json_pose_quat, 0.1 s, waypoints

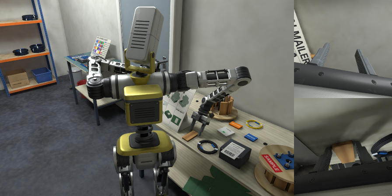R 101 -345 817, -25 40 -88, -85 -53 0, 57. L 406 -205 1169, 50 -87 0, -25 -15 96, 62. Base. Camera -932 86 1620, 88 -11 -46, -13 -99 -2
{"right": {"position": [0.101, -0.345, 0.817], "rotation": [0.118, -0.847, 0.473, 0.212], "gripper": 0.057}, "left": {"position": [0.406, -0.205, 1.169], "rotation": [0.648, 0.703, 0.080, 0.282], "gripper": 0.062}, "base": [0.000, 0.000, 0.000]}

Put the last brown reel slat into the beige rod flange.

{"right": {"position": [0.102, -0.345, 0.816], "gripper": 0.017}, "left": {"rotation": [0.650, 0.703, 0.086, 0.277]}, "base": [0.000, 0.000, -0.001]}
